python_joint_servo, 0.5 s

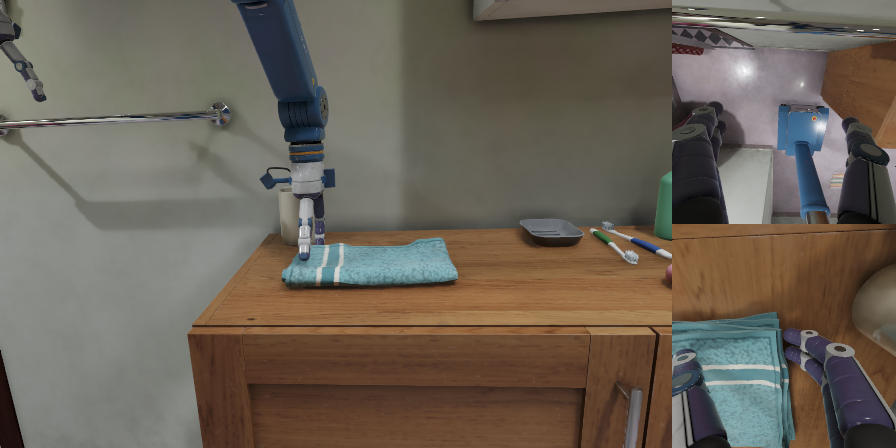R joints 98 10 53 -3 -46 -10, 640 -320 25, -5 -1 -100, 100 3 -5, 90, tips 0 -99 131, 12 8 147, -12 8 147. L joints 132 0 66 0 -65 90, 659 225 307, 0 0 -100, 0 -100 0, 126, tips 0 75 145, 12 -74 147, -12 -74 147. Torso joints 822. Camera -153 -452 267, 96 11 -25, 10 -99 -5
right.servo_j([1.703, 0.175, 0.922, -0.046, -0.809, -0.172])
right.gripper.move(0.090)
right.move_thumb(0.000, -0.099, 0.131)
right.move_index(0.012, 0.008, 0.147)
right.move_middle(-0.012, 0.008, 0.147)
left.servo_j([2.299, 0.001, 1.149, 0.000, -1.132, 1.568])
left.gripper.move(0.126)
left.move_thumb(0.000, 0.075, 0.145)
left.move_index(0.012, -0.074, 0.147)
left.move_middle(-0.012, -0.074, 0.147)
torso.move(0.822)

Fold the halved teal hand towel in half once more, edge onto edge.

right.servo_j([1.716, 0.178, 0.943, -0.050, -0.803, -0.172])
right.move_middle(-0.012, 0.009, 0.147)
